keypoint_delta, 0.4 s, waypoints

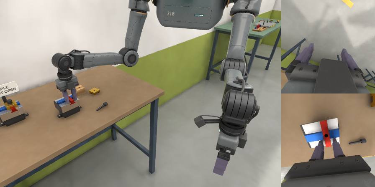R -367 549 827, 0 100 0, 72 0 69, 31. L 253 498 406, 0 100 0, -45 0 -89, 94. Base. Camera 644, 0 53 85, 100 1 0

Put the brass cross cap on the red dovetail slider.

R500491501504500504498500498 B500500500
